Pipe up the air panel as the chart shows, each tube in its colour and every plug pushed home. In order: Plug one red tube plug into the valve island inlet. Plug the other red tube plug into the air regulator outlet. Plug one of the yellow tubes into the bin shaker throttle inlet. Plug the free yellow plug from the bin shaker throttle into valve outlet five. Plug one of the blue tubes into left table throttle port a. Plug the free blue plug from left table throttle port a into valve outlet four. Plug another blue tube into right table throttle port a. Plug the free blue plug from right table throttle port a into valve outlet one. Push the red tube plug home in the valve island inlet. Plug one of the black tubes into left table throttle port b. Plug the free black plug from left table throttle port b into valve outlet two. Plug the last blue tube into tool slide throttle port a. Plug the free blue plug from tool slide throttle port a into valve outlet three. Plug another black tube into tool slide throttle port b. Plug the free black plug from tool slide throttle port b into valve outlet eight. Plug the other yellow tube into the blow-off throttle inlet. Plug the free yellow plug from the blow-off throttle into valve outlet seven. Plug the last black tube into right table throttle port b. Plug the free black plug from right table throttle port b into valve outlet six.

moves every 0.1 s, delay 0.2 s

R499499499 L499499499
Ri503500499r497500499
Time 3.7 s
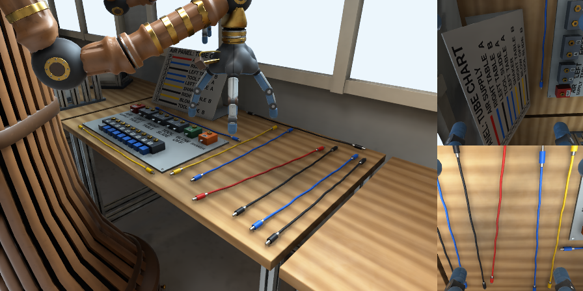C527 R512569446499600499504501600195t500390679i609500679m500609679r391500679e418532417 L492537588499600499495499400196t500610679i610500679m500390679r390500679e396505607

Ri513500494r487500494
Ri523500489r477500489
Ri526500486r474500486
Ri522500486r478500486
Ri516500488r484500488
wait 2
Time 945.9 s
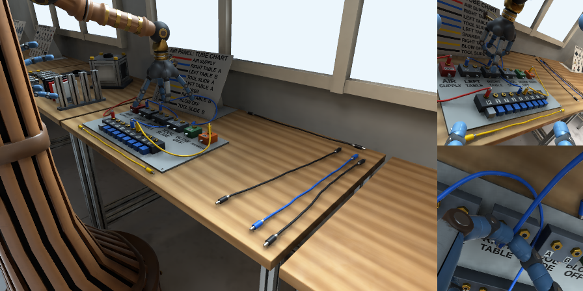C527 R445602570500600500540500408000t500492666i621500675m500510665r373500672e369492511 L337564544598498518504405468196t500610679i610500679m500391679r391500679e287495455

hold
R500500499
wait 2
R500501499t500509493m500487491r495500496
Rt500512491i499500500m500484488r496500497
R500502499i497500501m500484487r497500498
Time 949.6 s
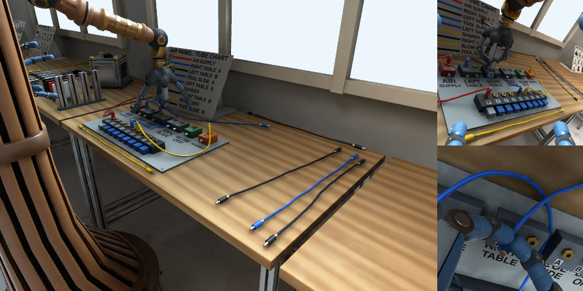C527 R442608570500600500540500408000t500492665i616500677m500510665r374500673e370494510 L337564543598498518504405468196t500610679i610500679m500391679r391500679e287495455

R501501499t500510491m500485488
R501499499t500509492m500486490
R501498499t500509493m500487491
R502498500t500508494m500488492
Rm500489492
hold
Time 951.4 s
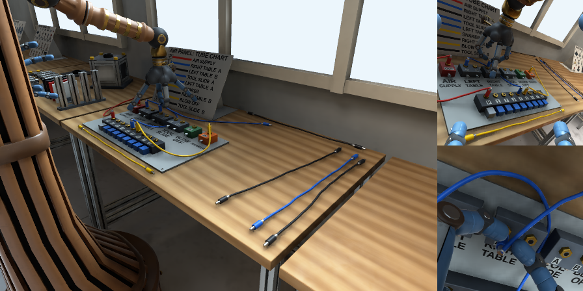C527 R443607570500600500540500408013t500484663i644500659m500516663r358500661e370494510 L337564544598498518504405468196t500610679i610500679m500391679r391500679e287495455

R500498499
R500496499
R500495499r497500497
R500492499
R500490499
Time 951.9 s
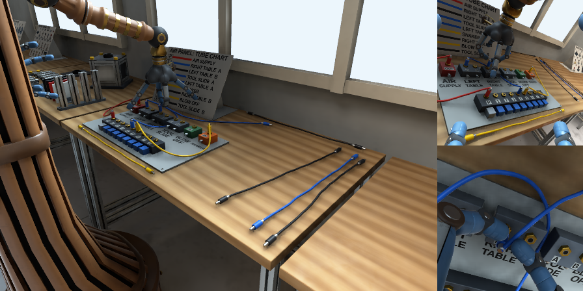C527 R443606570500600501540500408012t500484663i646500657m500516663r357500660e369494510 L337564544598498518504405468196t500610679i610500679m500391679r391500679e287495455

R500490499
R501493499
hold
R501499499
hold
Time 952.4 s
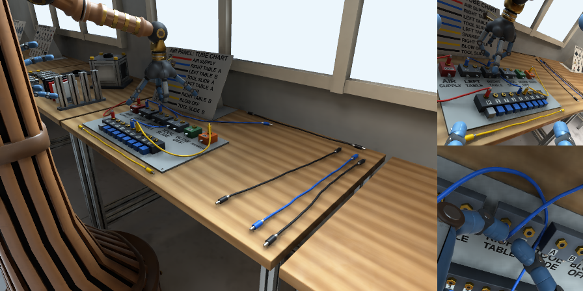C527 R443602570500600501540500408012t500484663i646500657m500516663r357500660e368492510 L337564544598498518504405468196t500610679i610500679m500391679r391500679e287495455

hold
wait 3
R499499498t500506500m500495500r497500497
hold
R498500498m500495500
R497500497t500506500m500495500r497500497
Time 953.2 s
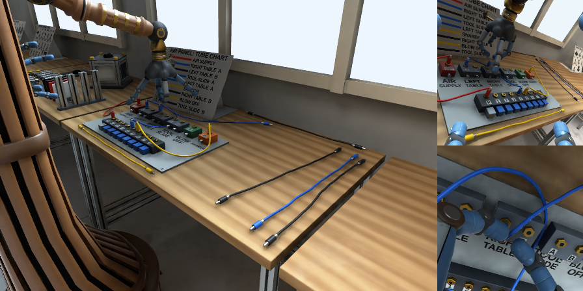C527 R442602569500600500540500408010t500485663i646500657m500515663r357500660e367492510 L337564544598498518504405468196t500610679i610500679m500391679r391500679e287495455

R496499496m500495500
R496499496t500502498i499500501m500498498r497500497
R496500497t500504496i495500504m500494495r500499500
R496500497i492500506m500493495r504500503
Ri492500506r506500505
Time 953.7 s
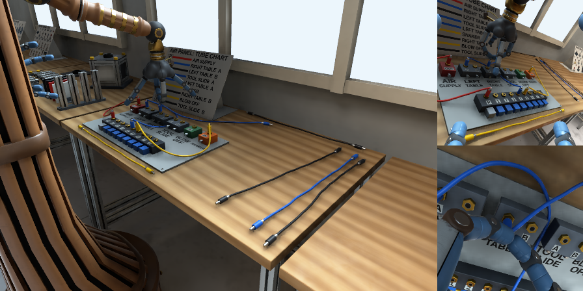C527 R441601568500600501540500408000t500493664i646500657m500509664r358500661e365492509 L337564544598498518504405468196t500610679i610500679m500391679r391500679e287495455

R499499498i492500506r506500504
Ri493500505r503500502
Ri493500505r502500501
Ri493500505r506500504
Ri494500504
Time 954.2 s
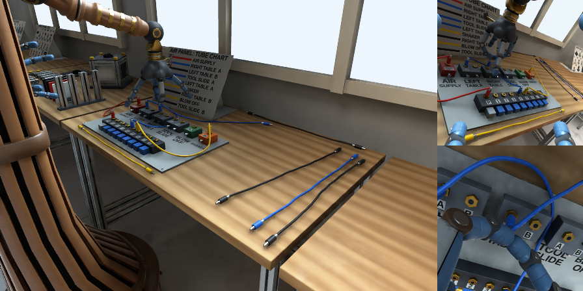C527 R439601567500600501540500408000t500493663i635500665m500508663r366500668e364491508 L337564544598498518504405468196t500610679i610500679m500391679r391500679e287495455

Ri494500504r506500504
R500500500i493500504
R500501500i494500504
R500502500i495500503
R500503500r501500500
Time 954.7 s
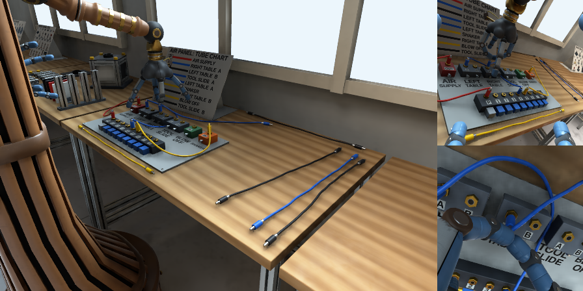C527 R439601568500600500540500408000t500493663i626500671m500508663r373500672e364491508 L337564544598498518504405468196t500610679i610500679m500391679r391500679e287495455

R500504500
R500504499r501500501
R500503499r503500502
R500504499
R500505499r500500499
